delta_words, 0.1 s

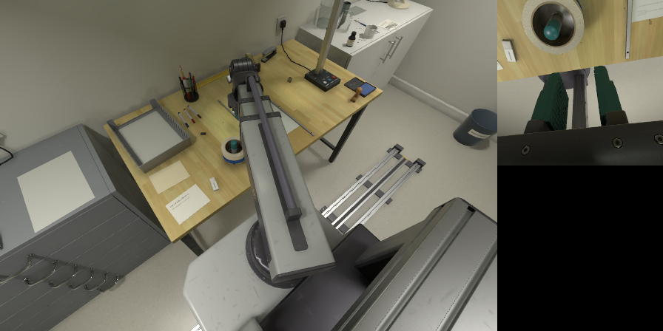R -18 580 596, 1 100 0, 78 0 62, 31. Base. Camera 824, 0 84 54, 100 0 0

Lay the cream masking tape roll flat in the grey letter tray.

R left 29 away 5 tipaway 0
